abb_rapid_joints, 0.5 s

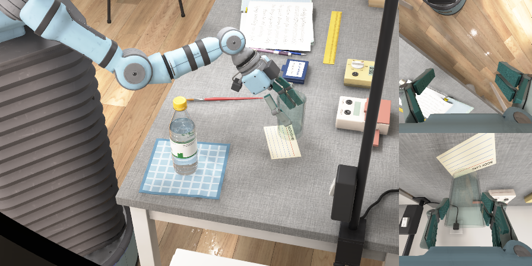R joints 38 26 62 -5 -70 40, 551 -513 111, 42 -50 -76, 77 64 0, 67. L joints 65 0 44 0 -109 0, 552 212 175, 0 0 -100, 0 100 0, 120. Torso joints 337. Camera -181 -1460 1081, 34 67 -66, 87 -49 -5
T_ROB_R: MoveAbsJ [37.5,25.7,62.4,-4.9,-70.0,40.0], vmax, fine, tool0;
T_ROB_R: g_MoveTo 67.1;
T_ROB_L: MoveAbsJ [64.8,0.0,44.0,-0.1,-108.9,0.0], vmax, fine, tool0;
T_ROB_L: g_MoveTo 120.0;
Set_torso [337.1];

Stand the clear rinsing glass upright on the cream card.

T_ROB_R: MoveAbsJ [33.4,23.2,62.6,-7.2,-67.1,43.4], vmax, fine, tool0;
T_ROB_R: g_MoveTo 51.3;
T_ROB_L: MoveAbsJ [64.6,0.1,44.7,0.0,-109.2,-0.1], vmax, fine, tool0;
